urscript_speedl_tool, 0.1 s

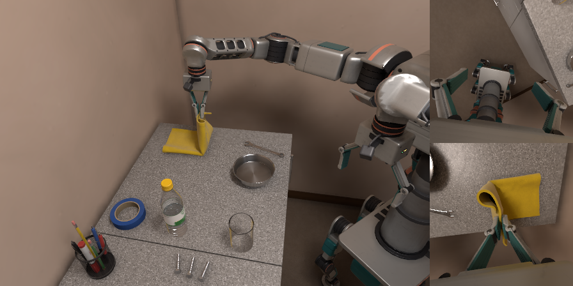R -108 676 1006, -5 100 1, -99 -5 13, 5. L 344 606 534, 0 100 0, -52 0 85, 144. Camera 817, -5 64 77, 100 7 0

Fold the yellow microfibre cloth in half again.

speedl(in_tool([0.005, 0.163, 0.066, -0.24, 0.01, 0.01]), a=5) # right
rq_move(255) # right
speedl(in_tool([0.000, 0.000, 0.000, 0.00, 0.00, 0.00]), a=5) # left
rq_move(0) # left
